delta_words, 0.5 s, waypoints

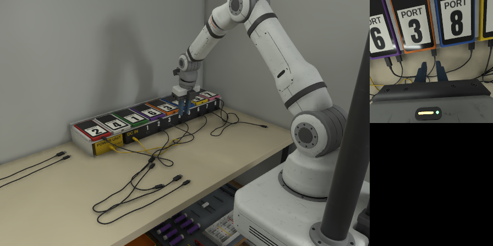R -5 519 1215, -11 98 14, 80 0 61, 22. Base. Camera 600, 0 43 90, 100 0 0

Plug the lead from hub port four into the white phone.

R left 14 up 32 near 139 tipnear 2 cw 34 tipright 1 B500500500
